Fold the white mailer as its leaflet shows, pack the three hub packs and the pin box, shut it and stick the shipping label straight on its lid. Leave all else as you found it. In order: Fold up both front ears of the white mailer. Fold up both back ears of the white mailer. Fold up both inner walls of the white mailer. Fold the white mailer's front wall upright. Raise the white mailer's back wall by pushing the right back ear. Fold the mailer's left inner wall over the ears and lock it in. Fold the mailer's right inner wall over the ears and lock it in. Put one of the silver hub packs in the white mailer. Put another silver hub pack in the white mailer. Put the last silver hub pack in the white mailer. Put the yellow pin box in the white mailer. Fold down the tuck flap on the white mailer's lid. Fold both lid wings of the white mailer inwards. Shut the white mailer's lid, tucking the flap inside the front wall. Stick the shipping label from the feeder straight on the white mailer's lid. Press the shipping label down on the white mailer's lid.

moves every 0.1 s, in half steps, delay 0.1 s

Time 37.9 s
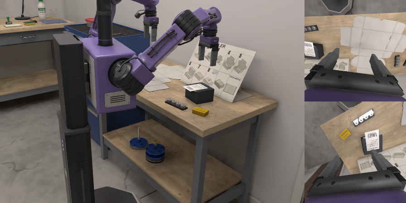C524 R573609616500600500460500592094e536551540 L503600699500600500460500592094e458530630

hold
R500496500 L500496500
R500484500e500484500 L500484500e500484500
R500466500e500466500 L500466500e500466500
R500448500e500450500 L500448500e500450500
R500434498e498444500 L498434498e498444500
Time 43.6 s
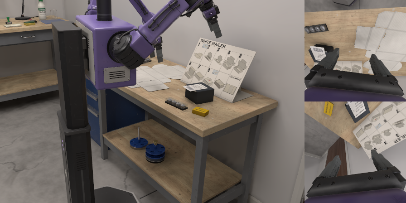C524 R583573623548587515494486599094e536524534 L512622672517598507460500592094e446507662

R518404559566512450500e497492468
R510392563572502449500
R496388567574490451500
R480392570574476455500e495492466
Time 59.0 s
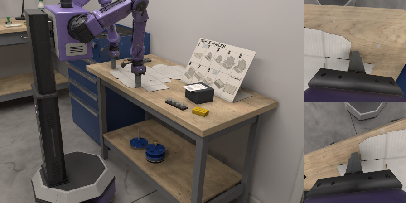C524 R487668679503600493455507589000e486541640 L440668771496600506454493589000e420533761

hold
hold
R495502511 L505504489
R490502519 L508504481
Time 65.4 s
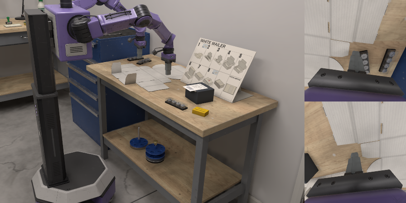C524 R532654702503600494455507589000e491559643 L485654794497600506454493589000e422549771

R500568502 L504566498
R502570502 L504568500
R500560502 L502560500
R498546502 L502548496
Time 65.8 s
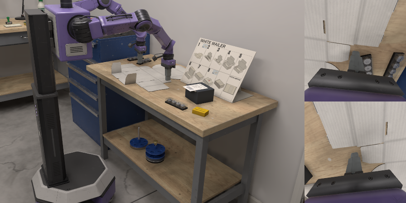C524 R532665702503600493455507589000e491565645 L485665794496600506454493589000e425555771

R493528511 L505528487
R490514517 L508512481
R492502517 L508502483
R495498509 L503498490
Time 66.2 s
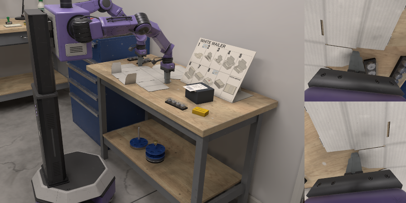C524 R531669704503600494455507589000e491569648 L486669792497600506454493589000e427560770

R498490504e501494492 L503492494
R497482506e503492492 L503484494e493490507
R497472508 L503472492
R493464511 L503464490
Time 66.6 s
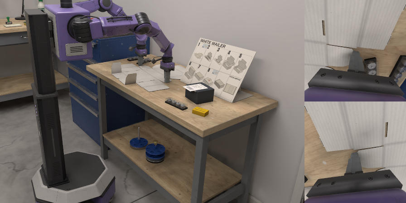C524 R531668704503600493455508589000e490569648 L486668792496600507454492589000e427559770

R491456515 L507456485
R490454519 L510456481
R488456523 L514456477
R488464523 L512464477
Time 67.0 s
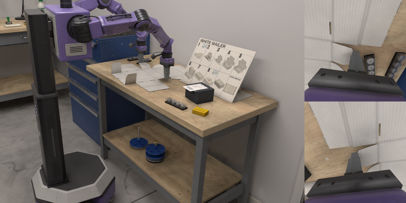C524 R530661706503600493455508589000e490565648 L487661790496600507454492589000e426554770

R497484506 L503484494
R507508485 L493508515
R513536471504500502500 L486536527496502498500
R515552470 L485552532
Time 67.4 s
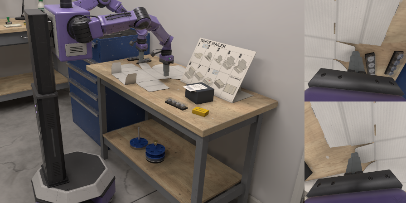C524 R530659706503600493455507589000e490562648 L487659789497600506455493589000e426552769

R508554481504500502500 L490554517496500496500
R504542496504500502500 L496542504496500496500
R497520506506500503500 L503518494496500496500
R493494515506500503500 L507494485494500497500
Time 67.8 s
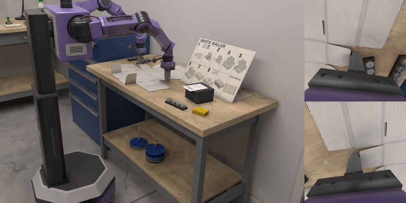C524 R531667703502600496455505589000e491567646 L486667792498600504455496589000e425558772

R490470521506500501500e501488494 L512468479
R484454528506500501500 L513452471494500497500
R478446540508500503500 L520448458492500497500
R471448553511500505500 L527450445489500495500
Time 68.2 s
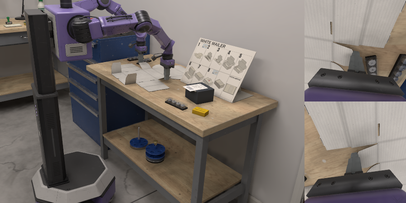C524 R530662706501600499455501589000e491566645 L487662789500600501455499589000e424556772

R466458565511500507500 L534460433489500495500
R461470576511500507500 L539472424487500495500
R463488576511500505500 L539488424487500495500
R465500574511500505500 L537500428487500495500
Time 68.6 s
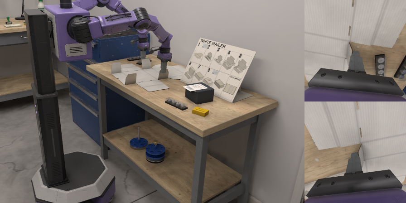C524 R524655717497600505455494589000e490563648 L493655779503600495454506589000e425551770

R466516565513500505500 L532516433489502493500
R469528559513500505500 L529528441489500493500
R476536546513500505500e494540521 L524536452489500493500
R483540536511500505500e495544514 L519540464489500495500
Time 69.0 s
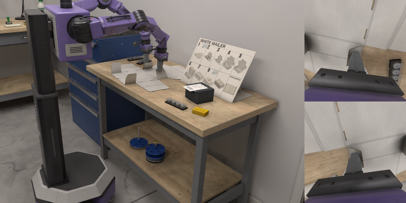C524 R519657727495599510455488588000e487566654 L498657769506599489455512588000e427553767

R488534523 L512534477
R493528513504500502500 L507526485
R495516507 L503516492
R500504500 L500504500
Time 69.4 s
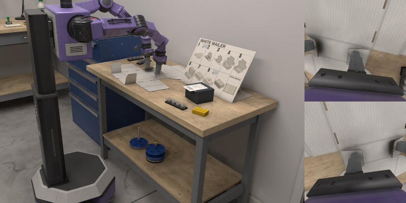C524 R517664732492599515455483588000e486573656 L500664764508599485455517588000e429558767

R508480481496500498500 L490480519504500502500e489486511
R520458458492500497500 L480456542508500503500
R536442430485500493500 L464442570513500507500
R544440410483500492500 L452440589517500508500
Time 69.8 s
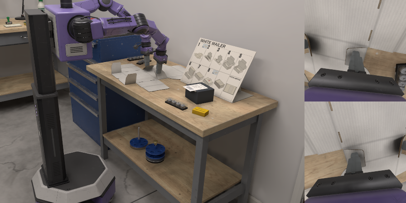C524 R519660728494599513455486588000e487570655 L499660767507599487455514588000e428557768

R548450393479500490500 L441452600519500510500
R543462383479500490500e514440436 L431464605519500510500
R524474373481500492500e515442424 L414476592517500510500
R502480369483500494500e510436415 L397480578515500509500
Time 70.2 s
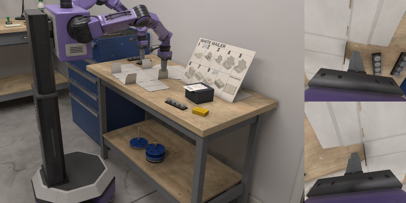C524 R526652711500600502454498589000e490559646 L489652784502600498455503589000e422548771

R484484367487500493500e506436411 L383484563513500509500
R473484366487500495500 L377482556513500507500
R472484368487500495500 L376486554511500507500
R472486374488500497500 L382486551511500507500
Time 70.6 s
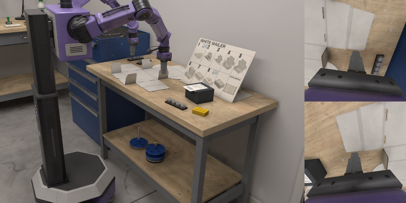C524 R524649689504600495455506589000e491548631 L470649795498600506455494589000e413538775

R478490396490500497500 L403490541
R483492423 L429492531507500505500e461474508
R490496455 L459496516e476486506
L481498508
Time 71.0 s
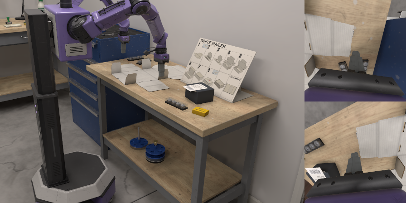C524 R520647673505599491455511589000e489540619 L455647802496599510455489589000e404531776

R499500494498500500500
hold
hold
L500500500
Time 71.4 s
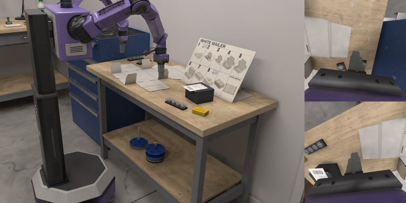C524 R520647670505599490455512588000e488539618 L453647803494599511455488589000e403530777

R500512498 L500512500
R500532498e509520507 L500532500
R500558498e516534517 L500558500
R502580500e520546524 L500580498
